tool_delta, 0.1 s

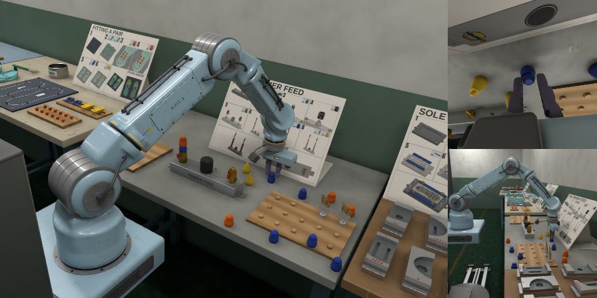R 192 627 1033, 0 100 0, 84 0 -55, 22. Base. Camera 662, 3 47 88, 100 -7 0

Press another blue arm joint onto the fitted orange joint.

R500500500500500500499 B500500500
